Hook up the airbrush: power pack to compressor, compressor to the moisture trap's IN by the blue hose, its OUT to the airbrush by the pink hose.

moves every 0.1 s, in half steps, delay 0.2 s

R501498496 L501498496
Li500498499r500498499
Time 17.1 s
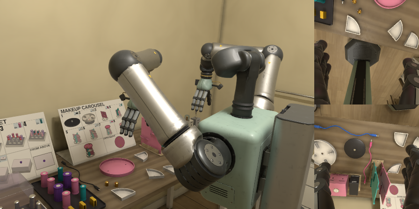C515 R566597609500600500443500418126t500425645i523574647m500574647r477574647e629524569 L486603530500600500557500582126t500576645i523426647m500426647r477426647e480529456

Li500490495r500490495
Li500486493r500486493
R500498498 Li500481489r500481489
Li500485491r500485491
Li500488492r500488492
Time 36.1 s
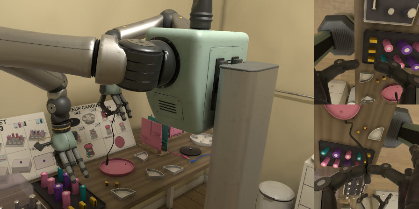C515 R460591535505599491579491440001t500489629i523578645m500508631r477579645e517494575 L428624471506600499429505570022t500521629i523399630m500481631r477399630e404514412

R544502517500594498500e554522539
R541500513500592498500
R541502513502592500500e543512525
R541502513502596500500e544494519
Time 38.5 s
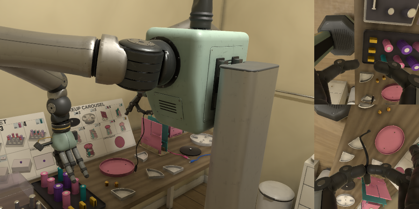C515 R492594548494600505403493525001t500489629i523578645m500508631r477578645e548494589 L428624471506600499429506570022t500521629i523399630m500481631r477399630e404514412

hold
hold
hold
hold
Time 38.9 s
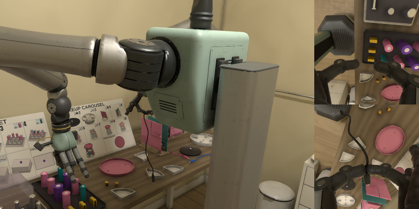C515 R493594548494600505403493525001t500489629i523578645m500508631r477578645e548494589 L428624471506600499429505570022t500521629i523399630m500481631r477399630e404514412

hold
hold
hold
hold
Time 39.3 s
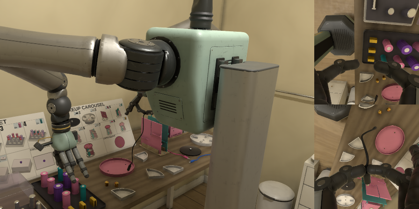C515 R493594548494600505403493525001t500489629i523578645m500508631r477578645e548494589 L428624471506600499429505570022t500521629i523399630m500481631r477399630e404514412

hold
hold
hold
hold
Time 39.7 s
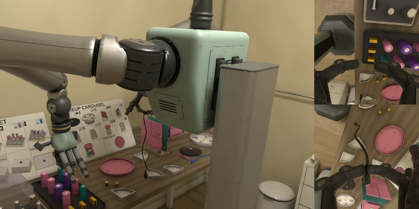C515 R493594548494600505403493525001t500489629i523578645m500508631r477578645e548494589 L428624471506600499429505570022t500521629i523399630m500481631r477399630e404514412

hold
hold
hold
hold
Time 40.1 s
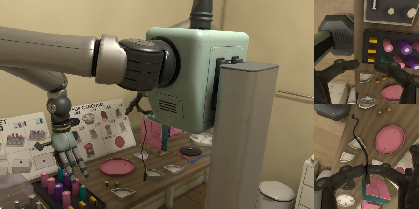C515 R493594548494600505403493525001t500489629i523578645m500508631r477578645e548494589 L428624471506600499429505570022t500521629i523399630m500481631r477399630e404514412

hold
hold
hold
hold
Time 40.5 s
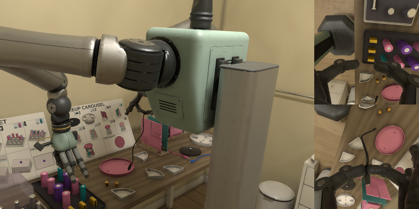C515 R493594548494600505403493525001t500489629i523578645m500508631r477578645e548494589 L428624471506600499429506570022t500521629i523399630m500481631r477399630e404514412

hold
hold
hold
hold
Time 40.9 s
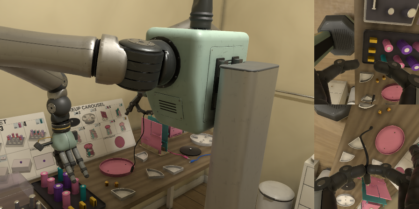C515 R493594548494600505403493525001t500489629i523578645m500508631r477578645e548494589 L428624471506600499429506570022t500521629i523399630m500481631r477399630e404514412

hold
hold
hold
hold
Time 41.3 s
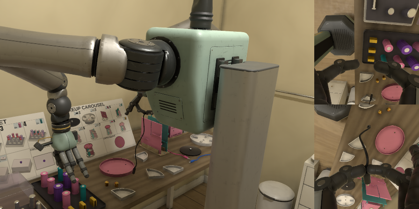C515 R493594548494600505403493525001t500489629i523578645m500508631r477578645e548494589 L428624471506600499429505570022t500521629i523399630m500481631r477399630e404514412

hold
hold
hold
hold
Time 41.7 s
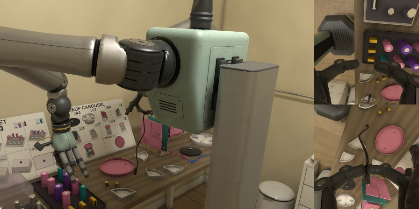C515 R493594548494600505403493525001t500489629i523578645m500508631r477578645e548494589 L428624471506600499429506570022t500521629i523399630m500481631r477399630e404514412

hold
hold
hold
hold
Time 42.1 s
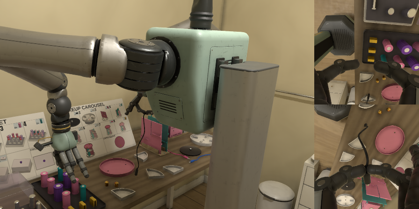C515 R493594548494600505403493525001t500489629i523578645m500508631r477578645e548494589 L428624471506600499429506570022t500521629i523399630m500481631r477399630e404514412

hold
hold
hold
hold
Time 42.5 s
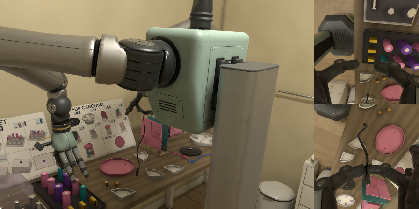C515 R493594548494600505403493525001t500489629i523578645m500508631r477578645e548494589 L428624471506600499429506570022t500521629i523399630m500481631r477399630e404514412

hold
hold
hold
hold
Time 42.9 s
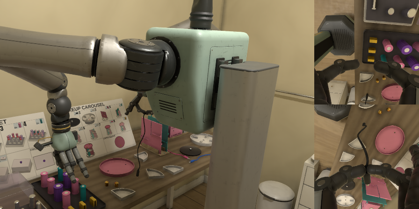C515 R493594548494600505403493525001t500489629i523578645m500508631r477578645e548494589 L428624471506600499429505570022t500521629i523399630m500481631r477399630e404514412

hold
hold
hold
hold
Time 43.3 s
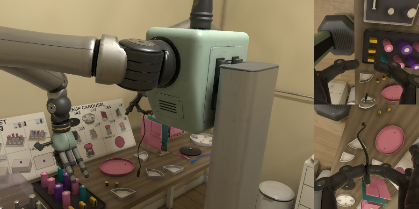C515 R493594548494600505403493525001t500489629i523578645m500508631r477578645e548494589 L428624471506600499429506570022t500521629i523399630m500481631r477399630e404514412

hold
hold
hold
hold
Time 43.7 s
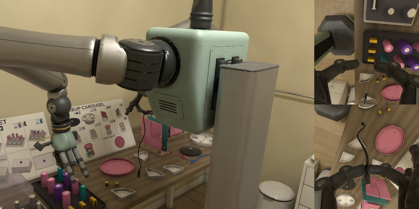C515 R493594548494600505403493525001t500489629i523578645m500508631r477578645e548494589 L428624471506600499429505570022t500521629i523399630m500481631r477399630e404514412

hold
hold
hold
hold
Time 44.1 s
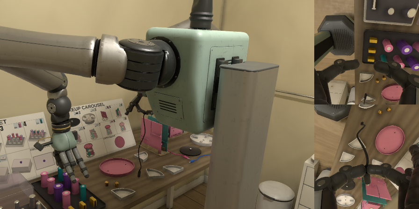C515 R493594548494600505403493525001t500489629i523578645m500508631r477578645e548494589 L428624471506600499429505570022t500521629i523399630m500481631r477399630e404514412

hold
hold
hold
R501510494 L509500505500484500500
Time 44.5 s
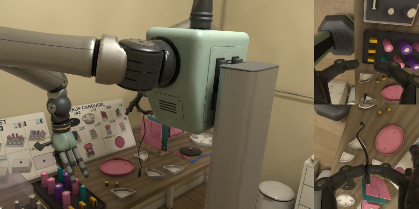C515 R493594548494600505403493525001t500489629i523578645m500508631r477578645e548494589 L428624471506600499429505570022t500521629i523399630m500481631r477399630e404514412

R498522490 L514502512500468500500
R498530486 L522504521500454500500
R497532482500502500500 L529506529500444500500
R502534486 L541508538500438500500
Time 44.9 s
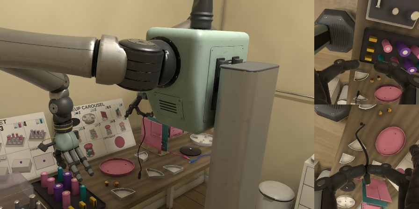C515 R492597546494600505403493525001t500489629i523578645m500508631r477578645e546495589 L430625473507600500419506558022t500521629i523399630m500481631r477399630e404515413

R507532495 L550508544500436500500
R521526515500502502500 L558508551500438500500e503518566
R538522532 L563510556500438500500e508518580
R555522545500502500500 L563510560500438500500
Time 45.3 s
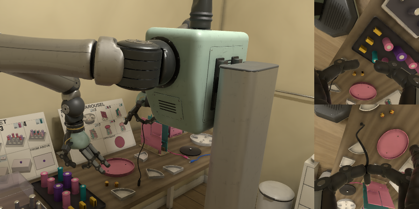C515 R492604545495600505404493526001t500489629i523578645m500508631r477578645e541500589 L439627482506600502401506515022t500521629i523399630m500481631r477399630e404520421

R562524552500502500500e585520520 L563512558500438500500
R563530556500504500500e588524515 L561514556500436500500
R558536553e585530512 L558516555500436500500
R558542551500502500500e593546508 L558520555502438500500
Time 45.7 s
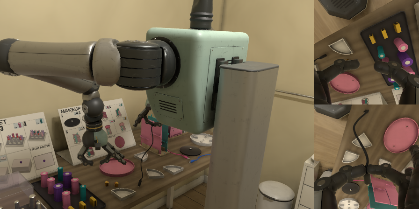C515 R504610555494600505404493528001t500490629i523578645m500508631r477578645e555505593 L452630495504600504405506469022t500521629i523399630m500481631r477399630e407525438

R558542551502502500500e592554502 L560526553502438500500
R557546549502504500500e584550495 L560530553500438500500
R555550545e579550490 L558532551500438500500
R550556544500502500500 L556534551502436500500
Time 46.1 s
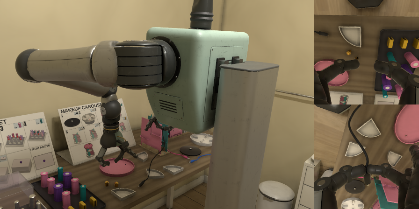C515 R516619567494600505405493530001t500490629i523578645m500508631r477578645e576514594 L465635507502600506429506429022t500521629i523399630m500481631r477399630e413532455

R544562541500502500500 L553534550502436500500
R541564539502504500500e547536488 L551538550502436500500
R541562536e538532487 L549538550502438502500
R541566536e529520491 L551538550500438502500
